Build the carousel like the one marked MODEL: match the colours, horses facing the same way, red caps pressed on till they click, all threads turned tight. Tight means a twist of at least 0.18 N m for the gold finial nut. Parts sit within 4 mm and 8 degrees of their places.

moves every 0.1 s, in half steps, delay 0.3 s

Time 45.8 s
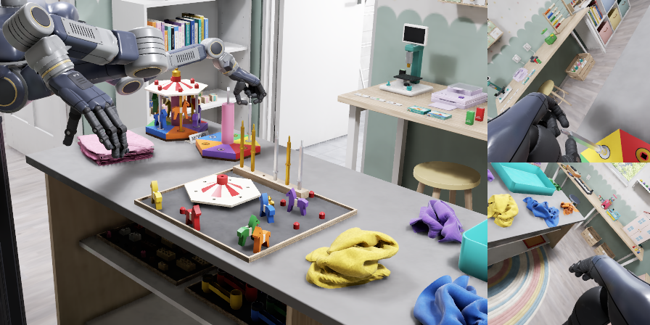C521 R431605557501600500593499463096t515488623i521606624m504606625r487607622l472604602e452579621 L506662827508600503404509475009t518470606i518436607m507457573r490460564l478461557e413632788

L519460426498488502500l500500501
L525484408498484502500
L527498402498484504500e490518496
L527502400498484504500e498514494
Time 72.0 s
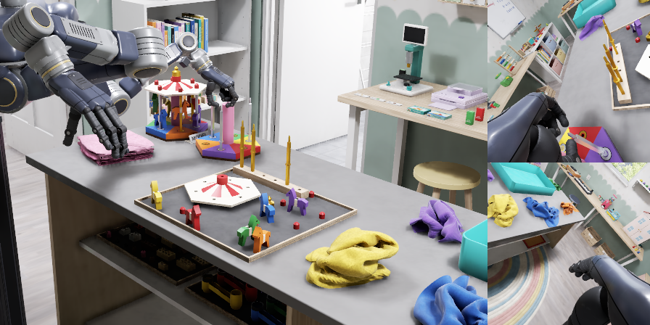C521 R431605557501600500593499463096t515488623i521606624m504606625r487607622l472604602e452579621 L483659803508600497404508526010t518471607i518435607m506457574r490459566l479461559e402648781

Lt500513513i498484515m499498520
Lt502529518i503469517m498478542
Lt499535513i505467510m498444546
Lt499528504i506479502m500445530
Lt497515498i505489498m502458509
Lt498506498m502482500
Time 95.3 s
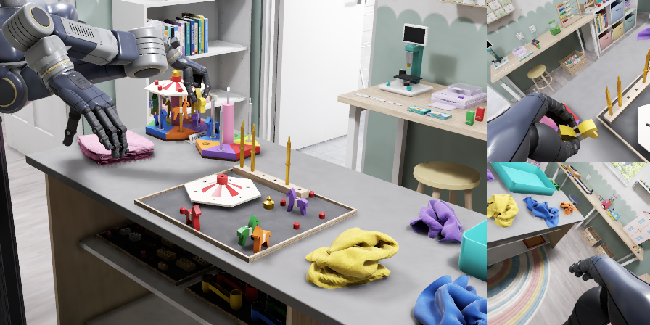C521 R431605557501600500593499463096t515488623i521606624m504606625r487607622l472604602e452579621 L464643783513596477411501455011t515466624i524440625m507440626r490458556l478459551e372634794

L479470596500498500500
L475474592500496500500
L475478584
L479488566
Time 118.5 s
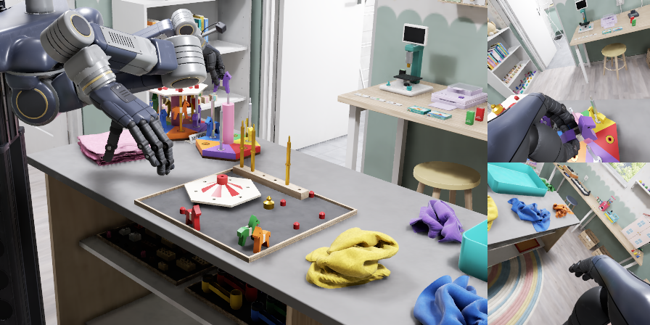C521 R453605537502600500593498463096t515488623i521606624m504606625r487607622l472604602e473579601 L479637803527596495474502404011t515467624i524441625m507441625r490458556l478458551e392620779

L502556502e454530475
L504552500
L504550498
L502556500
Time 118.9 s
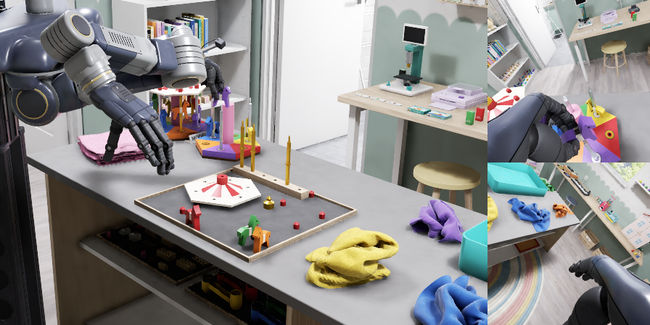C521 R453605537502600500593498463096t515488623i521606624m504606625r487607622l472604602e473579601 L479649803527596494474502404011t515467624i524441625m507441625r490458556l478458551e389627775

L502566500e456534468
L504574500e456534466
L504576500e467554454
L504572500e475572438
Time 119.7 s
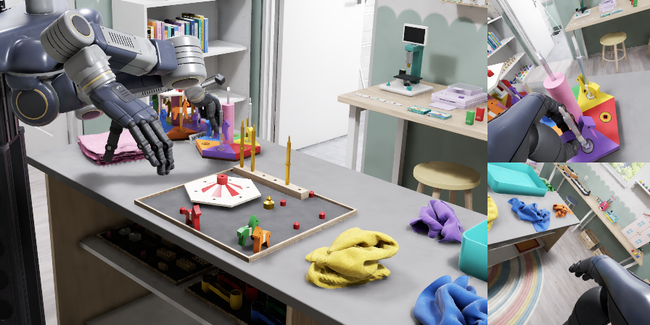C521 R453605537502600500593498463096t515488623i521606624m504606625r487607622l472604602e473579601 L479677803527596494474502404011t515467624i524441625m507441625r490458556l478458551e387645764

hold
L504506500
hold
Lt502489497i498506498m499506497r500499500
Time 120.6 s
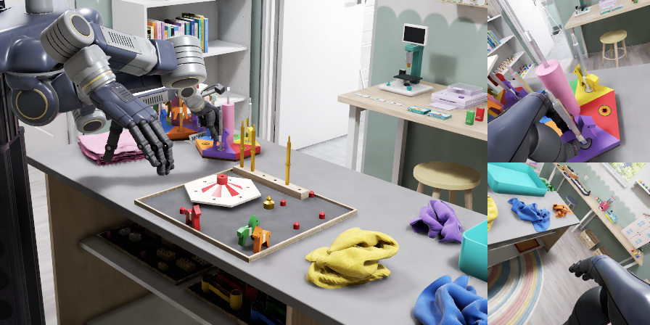C521 R453605537502600500593498463096t515488623i521606624m504606625r487607622l472604602e473579601 L479682803527596495474502404012t515468624i524440625m507441625r490457556l478458551e389653757

Li500497500m500497500
Li499497500m500498500r500502503l500501501
Lm500498500r500501506l501502505
Lr500501505l500502504
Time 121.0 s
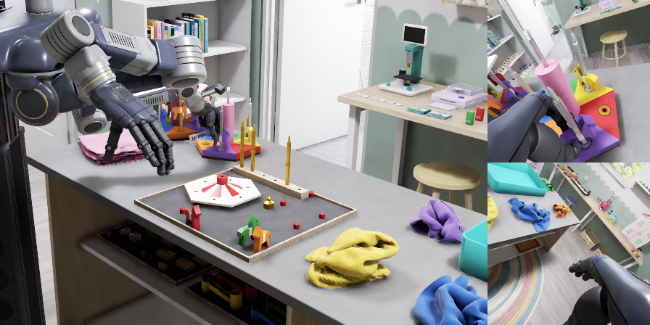C521 R453605537502600500593498463096t515488623i521606624m504606625r487607622l472604602e473579601 L479683803527596495474502404019t515471624i524437625m507436625r490458556l478458551e389653756

L504502502r500500503
Lr500500502l500501505
Lr500500502
Lt500501500r500500502
Lr500500502
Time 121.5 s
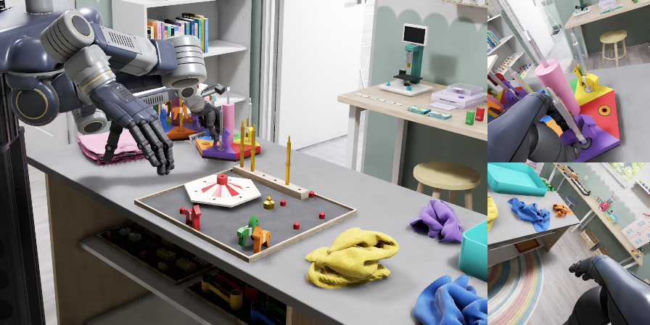C521 R453605537502600500593498463096t515488623i521606624m504606625r487607622l472604602e473579601 L479683803527596495474502404021t515471624i524435625m507435625r490460562l478461555e389653756

L502490500t500503500i500497500m500498500r500500502
L502470500r500500502e484510484
L504448500i500498500e498516482
L504430500e510514488
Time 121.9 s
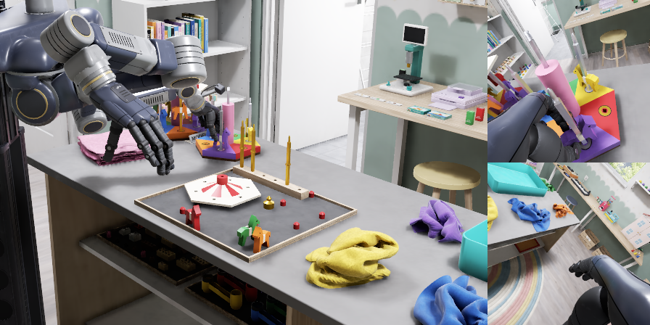C521 R453605537502600500593498463096t515488623i521606624m504606625r487607622l472604602e473579601 L479683804527596495474502404022t515472624i524435625m507435625r490460564l478461559e389653756

L504414500e518508496
L504406500e526500502
L504408500e522488514
L504414500
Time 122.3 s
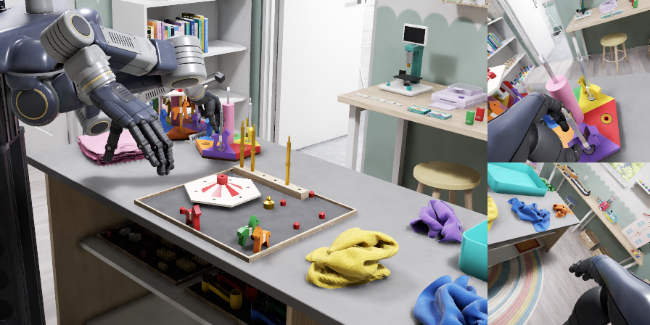C521 R453605537502600500593498463096t515488623i521606624m504606625r487607622l472604602e473579601 L479671804528596495474502404026t515474624i524432625m507433625r490460566l478461559e394654756

L502426500
L504444500
L504466500
L504488500
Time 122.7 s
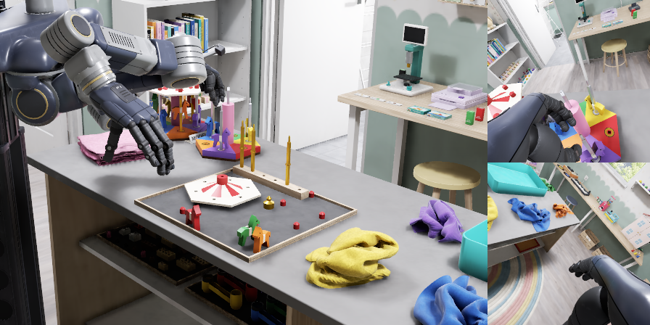C521 R453605537502600500593498463096t515488623i521606624m504606625r487607622l472604602e473579601 L479650804527596495474502404027t515474624i524432625m507433625r490460566l478461559e403650761

L504500500
L504502500
hold
Lt500501501i500498501
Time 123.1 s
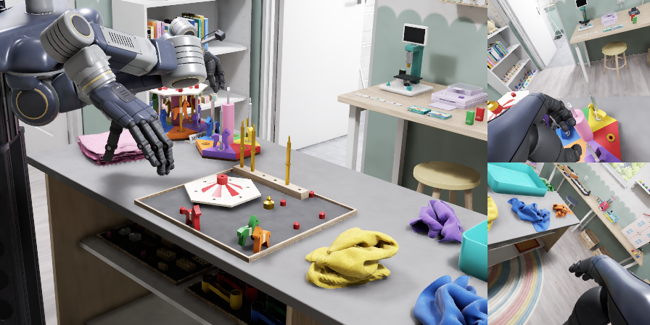C521 R453605537502600500593498463096t515488623i521606624m504606625r487607622l472604602e473579601 L479641804527596495474502404027t515474624i524432625m507433625r490460566l478461559e405646766

Lt500509502i499489502m499507496
Lt500522502i496475502m498519478
Lt500532500i496468499m499522462
Lt500530497i494474496m501514459
Li494486496m501505471
Li496495498m500502489
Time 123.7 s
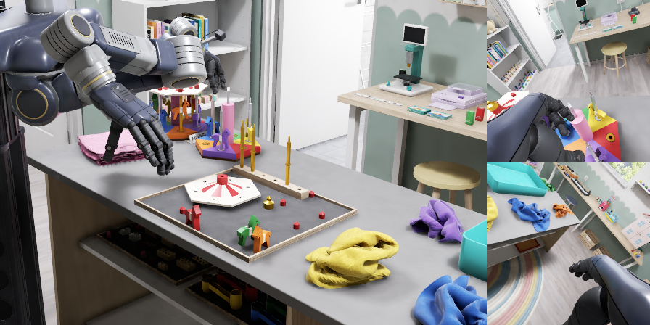C521 R453605537502600500593498463096t515488623i521606624m504606625r487607622l472604602e473579601 L479641804527596495474502404042t515488626i522414628m504447612r490460566l478461559e405645766

Lm500501495
hold
L506502494500502500500t500490501i500506501
L516502476502508504500t500489501i500511501
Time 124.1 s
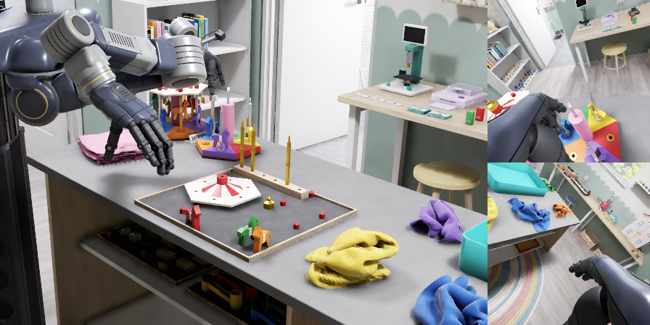C521 R453605537502600500593498463096t515488623i521606624m504606625r487607622l472604602e473579601 L479641804527596495474502404071t515512623i515395624m506457577r490460566l478461559e405645766

L526502456502516510500t500486501i500512501
L537506440504524512500t500489496i500513493e496494506
L543510428504530514500t500488490i500513487e498494506
L545512422506530516500t501487483i501513483e506494504
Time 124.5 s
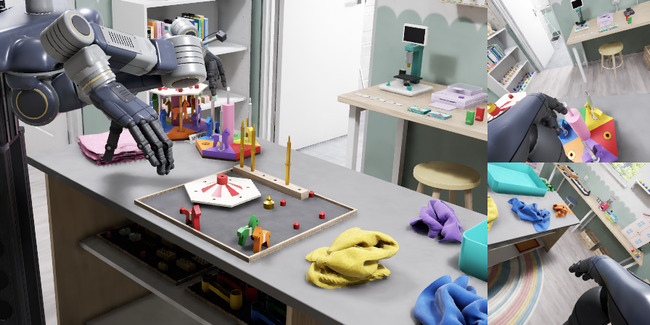C521 R453605537502600500593498463096t515488623i521606624m504606625r487607622l472604602e473579601 L480641800525597494469502405058t515503624i515404625m506456575r490460566l478461559e406645766

L545514420506530516500i501510488e510494502
L547514421508532514500t501489491i501510495e514496500
L545518422508530514500t501489497i501510499e512498500
L539532430506526512500t501490499i501510500
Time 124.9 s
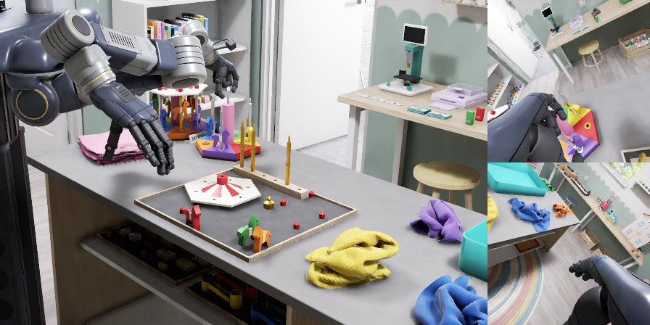C521 R453605537502600500593498463096t515488623i521606624m504606625r487607622l472604602e473579601 L489643784512599494449502414033t516487612i516421610m506456575r490460566l478461559e412643767

L533544444506522508500t501491500i501505500
L520548468504512504500t500499500i500501500
L510540486500504502500t499503499i500503499m500500498r500500499l500499499
L506524496t500502500i500502500m500500499r499500500l501500500
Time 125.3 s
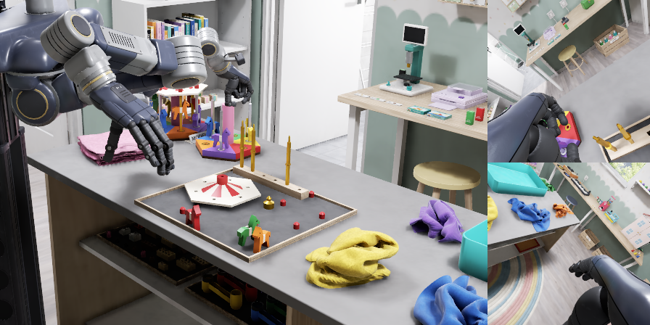C521 R453605537502600500593498463096t515488623i521606624m504606625r487607622l472604602e473579601 L497648768502600499431500427015t517475607i517433608m506456575r490460566l478461559e419642766

L506508500500502500500t500497500
Lm500500501r500500501
L504502500500500500500t500498499i500503499
L504506500i500501500
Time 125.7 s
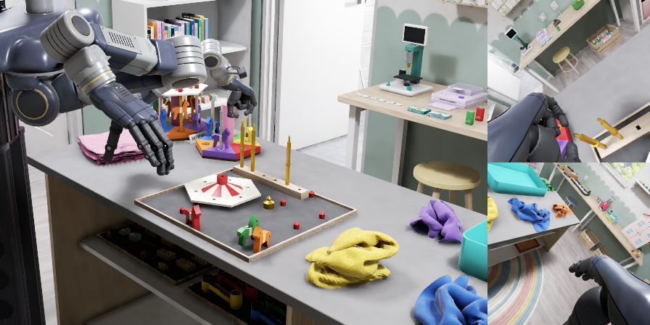C521 R453605537502600500593498463096t515488623i521606624m504606625r487607622l472604602e473579601 L498655765500600500429500430014t517475607i518435608m506457573r490460565l479461559e419645764

L504520500t500498499i500503499m500500499r500500499l500500499
L506532502t500499500i500499500m500499500r499500500l500499500
L506540502r499500500e460520492
L504542500t500496500i500504500m500500501r500500501l500500501e458520492
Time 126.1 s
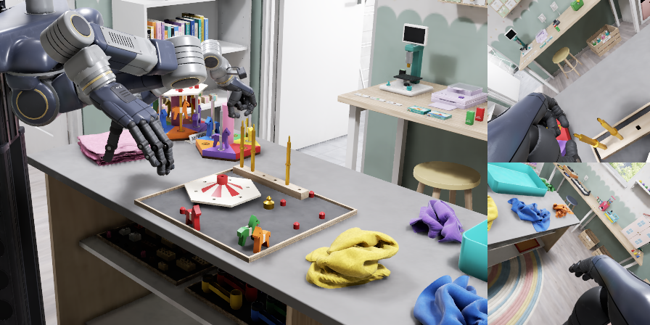C521 R453605537502600500593498463096t515488623i521606624m504606625r487607622l472604602e473579601 L498656765500600500428500430010t517472606i518436608m506457574r490460566l479461560e419646763

L504534500
L506524500t500496500
L504514500t500497500i500505500
Li500505500
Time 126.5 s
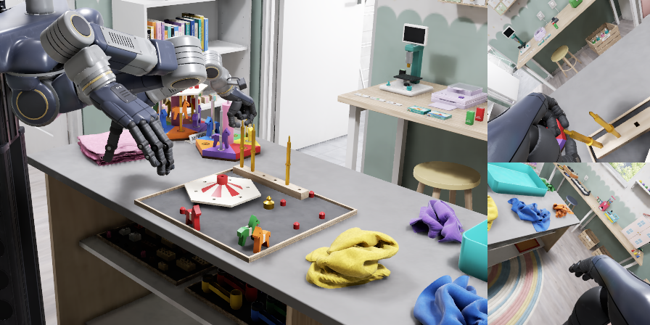C521 R453605537502600500593498463096t515488623i521606624m504606625r487607622l472604602e473579601 L499664765500600500428500430007t517469606i518437608m506456574r490460566l479461560e416649762

Lt500498500
Lt500498500i500505500
Lt500499500i500501500
Lt501500499i501502498m500500499r500500499l500500499
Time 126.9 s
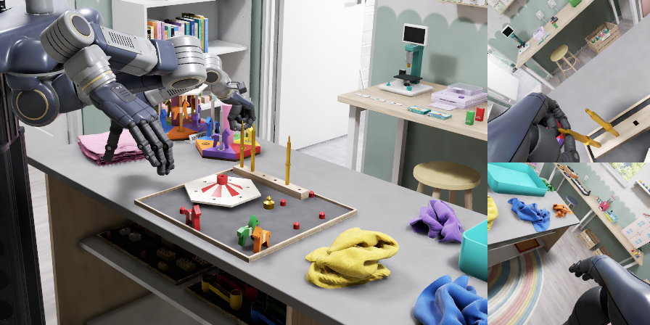C521 R453605537502600500593498463096t515488623i521606624m504606625r487607622l472604602e473579601 L499666765500600500428500430000t517465606i518443608m506457574r490460567l479461560e415650760

Lt501498498i501503497m500500497r500500497l501500497
hold
L504496500t500496499i500504499m500500497r500500497
L504476500m500500497r500500497l501500497
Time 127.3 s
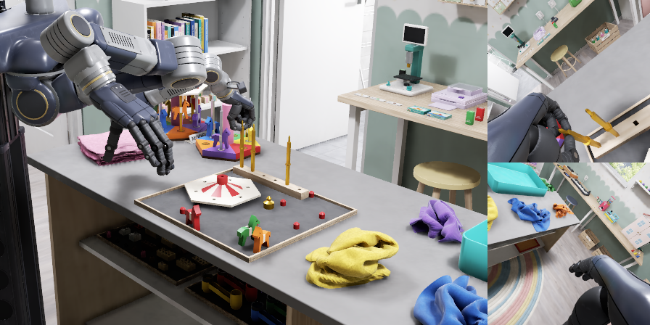C521 R453605537502600500593498463096t515488623i521606624m504606625r487607622l472604602e473579601 L499666765500600500428500430000t517465606i519445608m506457574r490460566l478461560e415650760

L504454502m500500497r500500497
L504434508m500500497r500500497
L502420518500496500500m500500497r500500497l500499498e504458534
L500416534500492500500e502450538
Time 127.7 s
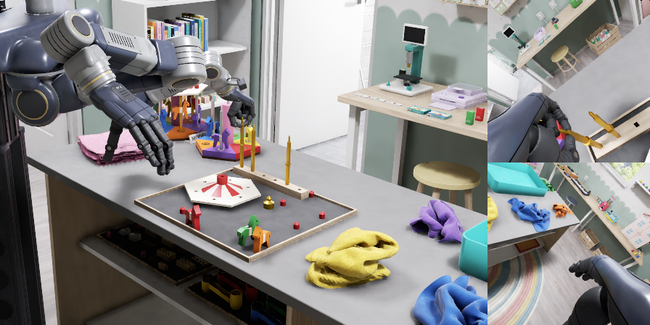C521 R453605537502600500593498463096t515488623i521606624m504606625r487607622l472604602e473579601 L499662765500600500429500430000t518465606i519445608m506457570r490460562l479461556e416649761

L499418548500490500500t501496498i501504498m500499498r500499498e498450534
L499420558502488500500m500499498l500499499e494450532
L499424562502488500500e490450532
L499424562500488498500e488448532
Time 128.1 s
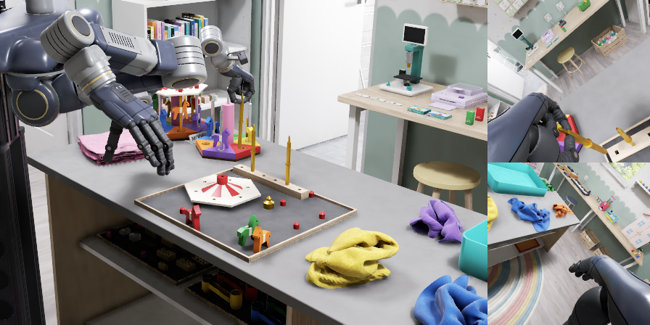C521 R453605537502600500593498463096t515488623i521606624m504606625r487607622l472604602e473579601 L498643771501600500431501427000t517465606i519445608m506457566r490460559l479460554e422640767

L497422564502486498500r499499499l500499499
L497422564502486498500
L499426564502486498500
L497434570502486498500
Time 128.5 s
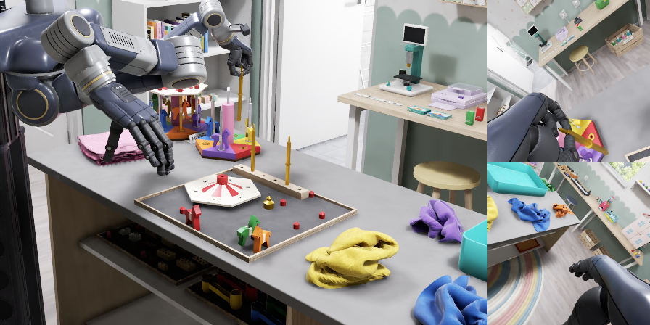C521 R453605537502600500593498463096t515488623i521606624m504606625r487607622l472604602e473579601 L497625785501600501439502421000t518464606i519445608m506456565r490459558l479459553e425627773

L497450580504484498500e474454520
L497474590504480498500e466466518
L495494598504480498500e464478516
L495504600504480498500e466484514
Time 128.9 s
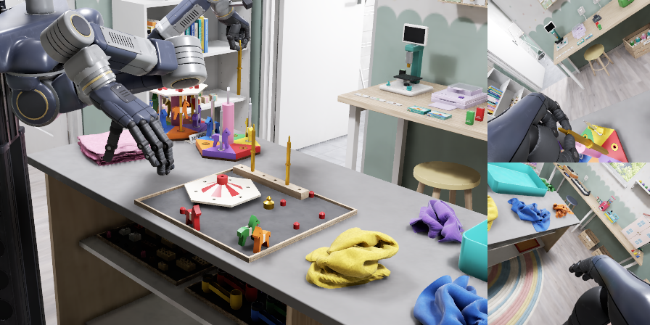C521 R453605537502600500593498463096t515488623i521606624m504606625r487607622l472604602e473579601 L495609800503600503448504415000t518464606i519445608m506456565r490458558l478458552e428614777

L495506600504478498500
L497508592504480498500
L499508582504484498500
L499506566504486500500
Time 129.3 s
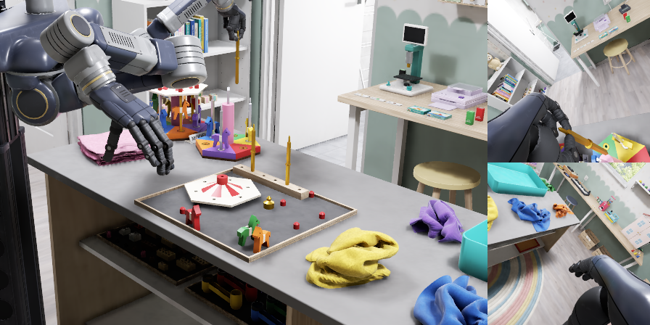C521 R453605537502600500593498463096t515488623i521606624m504606625r487607622l472604602e473579601 L493608822503600506462506408000t518464606i519445608m506456565r490458558l478458552e427607778

L502504544504490500500
L504504522
hold
hold
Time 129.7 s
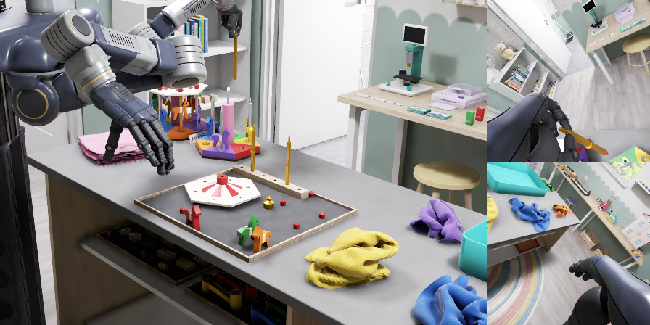C521 R453605537502600500593498463096t515488623i521606624m504606625r487607622l472604602e473579601 L491609839502600508473508404000t518464606i519445608m506456565r490458558l478458552e429603778

hold
L506522500
L504546500
L504568500500498500500e452546511
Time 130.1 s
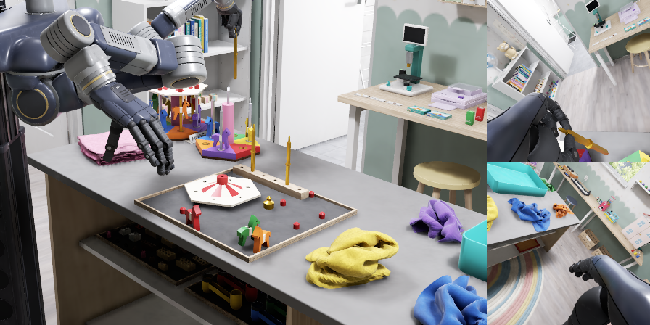C521 R453605537502600500593498463096t515488623i521606624m504606625r487607622l472604602e473579601 L491609840502600509474509404000t518464606i519445608m506456565r490458558l478458552e430602778

L504580500
L504592498498500500500
L504598500
L506598500
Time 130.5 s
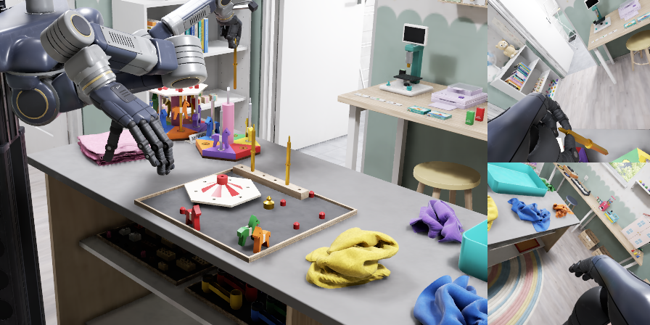C521 R453605537502600500593498463096t515488623i521606624m504606625r487607622l472604602e473579601 L491620840502600509475509404000t518464606i519445608m506456565r490458558l478458552e428608778

L504598500e452558493
L504590500e454550493
L504578500e460544492
L504558500e464534494
